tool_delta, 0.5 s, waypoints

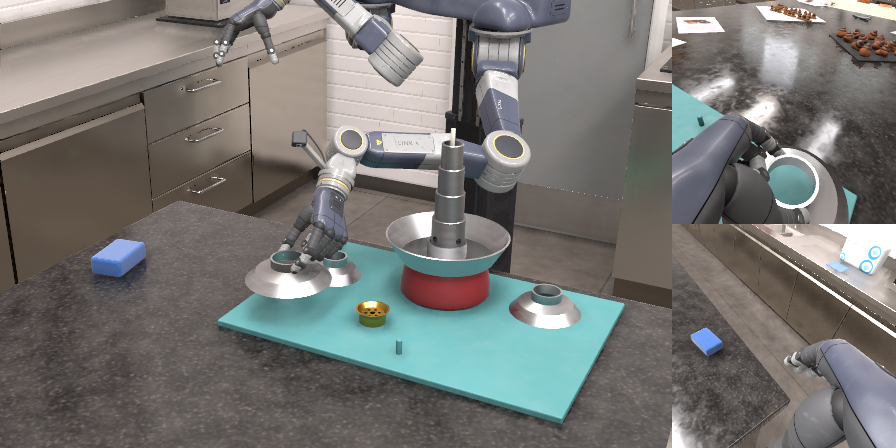R -190 442 1951, 3 91 -42, -100 0 -7, 96, tips 15 -12 123, 21 106 124, 4 106 125, -13 107 122, -28 104 102. L -76 666 1424, -62 75 -25, -37 0 93, 35, tips 15 -12 125, 15 -80 125, 6 -44 68, -10 -40 60, -21 -40 54. Base. Camera 776, 0 39 92, 100 0 0

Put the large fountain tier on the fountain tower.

R500500500 L543501389475500527486t501486498i501514498m500499495r500499497l500499497
